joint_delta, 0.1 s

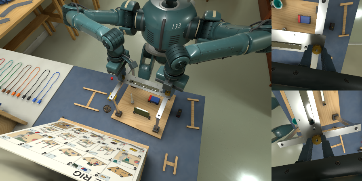R joints 120 34 -97 100 -64 95 -17, 420 -121 260, 0 0 -100, 99 -13 0, 24. L joints 127 28 -109 94 -58 88 49, 442 103 260, 0 0 -100, 20 98 0, 24. Torso joints 343. Base. Camera 775 105 805, -47 -22 -86, -32 94 -6

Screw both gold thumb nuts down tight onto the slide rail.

R519498476500513485603476 L500500500500500500501477
